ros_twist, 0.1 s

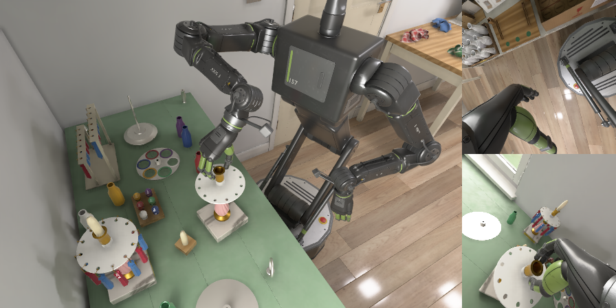R 503 8 1026, -1 -1 -100, 99 -15 0, 37, tips 15 21 124, 24 73 125, 6 72 125, -10 40 66, -21 40 59. L 85 268 698, -78 7 -62, -62 -19 76, 96, tips 15 12 123, 21 -106 124, 4 -106 125, -13 -107 122, -28 -104 102. Base. Camera 830 400 1630, -48 -49 -73, -71 70 -1

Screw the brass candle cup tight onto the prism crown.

right_twist: {linear: {x: 0.007, y: -0.003, z: 0.000}, angular: {x: 0.03, y: 0.04, z: 1.89}}
right_gripper: {position: 0.037}
right_thumb: {thumb_x: 0.000, thumb_y: 0.000, thumb_z: 0.000}
right_index: {index_x: 0.000, index_y: 0.000, index_z: 0.000}
right_middle: {middle_x: 0.000, middle_y: 0.000, middle_z: 0.000}
right_ring: {ring_x: 0.000, ring_y: 0.000, ring_z: 0.000}
right_little: {little_x: 0.000, little_y: 0.000, little_z: 0.000}
left_twist: {linear: {x: 0.000, y: 0.000, z: 0.000}, angular: {x: 0.00, y: 0.00, z: 0.00}}
left_gripper: {position: 0.096}
left_thumb: {thumb_x: 0.000, thumb_y: 0.000, thumb_z: 0.000}
left_index: {index_x: 0.000, index_y: 0.000, index_z: 0.000}
left_middle: {middle_x: 0.000, middle_y: 0.000, middle_z: 0.000}
left_ring: {ring_x: 0.000, ring_y: 0.000, ring_z: 0.000}
left_little: {little_x: 0.000, little_y: 0.000, little_z: 0.000}
cmd_vel: {linear: {x: 0.000, y: 0.000}, angular: {z: 0.00}}
